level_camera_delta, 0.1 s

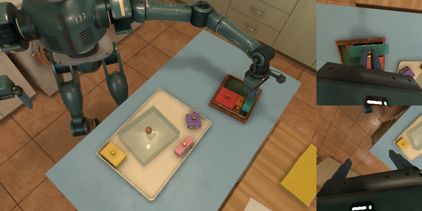R -445 608 355, 0 100 0, 97 0 25, 110. L 403 827 554, 13 98 -16, -76 0 -65, 11. Base. Camera 1737, 0 86 52, 100 -1 0

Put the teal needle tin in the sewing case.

R500500500 L500504500500500500489 B500500500
